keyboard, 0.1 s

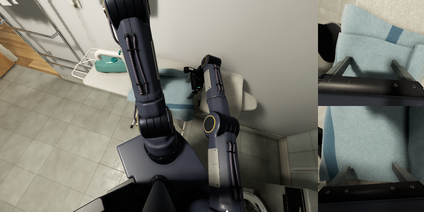R 181 669 446, -28 96 1, 2 0 100, 110. L -66 672 465, -5 100 0, 2 0 100, 110. Camera 1584, 0 90 44, 100 0 0

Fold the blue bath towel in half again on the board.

R> f2 L> f3
